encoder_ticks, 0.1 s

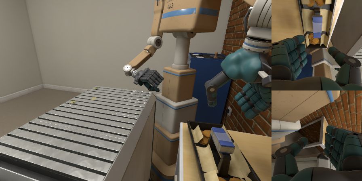R joints 6 -2 50 60 -100 -103, 222 17 11, -45 84 -29, 29 44 85, 56, tips 0 -43 180, 43 39 183, 14 39 183, -14 39 183, -43 39 183. L joints 5 55 71 -114 95 -52, 345 576 133, -15 -23 -96, 79 -62 2, 74, tips 0 52 180, 43 -48 184, 14 -48 184, -14 -48 184, -43 -48 184. Torso joints 744. Camera 831 811 326, -45 -82 -34, -88 48 2
2115,2022,2619,2725,911,876,56,0,-43,180,43,39,183,14,39,183,-14,39,183,-43,39,183,2100,2674,2861,749,3134,1455,74,0,52,180,43,-48,184,14,-48,184,-14,-48,184,-43,-48,184,744

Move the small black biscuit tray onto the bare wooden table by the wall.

2115,2022,2619,2725,912,876,57,0,-43,180,43,38,183,14,38,183,-14,39,183,-43,38,183,2102,2672,2857,747,3133,1452,74,0,53,180,43,-48,184,14,-48,184,-14,-48,184,-43,-48,184,744
